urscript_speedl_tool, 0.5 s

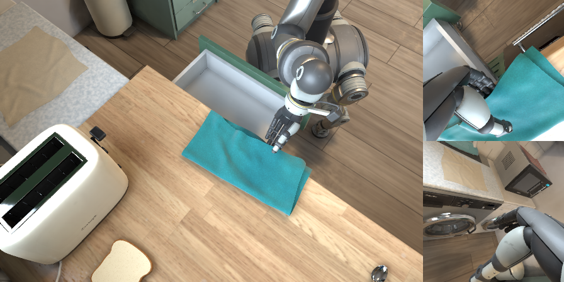R -158 581 932, -1 100 0, -100 -1 -9, 81, tips 13 -10 103, 18 89 104, 3 89 105, -11 90 102, -24 88 86. L 132 749 337, -53 48 -69, -20 -87 -45, 57, tips 12 -5 105, 18 -74 105, 3 -75 105, -10 -75 102, -23 -75 92. Camera 1696, -3 90 43, 100 4 0

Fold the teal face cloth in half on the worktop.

speedl(in_tool([0.000, 0.000, 0.000, 0.00, 0.00, 0.00]), a=5) # right
rq_move(0) # right
set_thumb([0.000, 0.000, 0.000]) # right
set_index([0.000, 0.000, 0.000]) # right
set_middle([0.000, 0.000, 0.000]) # right
set_ring([0.000, 0.000, 0.000]) # right
set_little([0.000, 0.000, 0.000]) # right
speedl(in_tool([0.003, 0.003, -0.001, 0.00, 0.00, 0.03]), a=5) # left
rq_move(76) # left
set_thumb([0.000, 0.000, 0.000]) # left
set_index([0.000, 0.000, 0.000]) # left
set_middle([0.000, 0.000, 0.000]) # left
set_ring([0.000, 0.000, 0.000]) # left
set_little([0.000, 0.000, 0.000]) # left
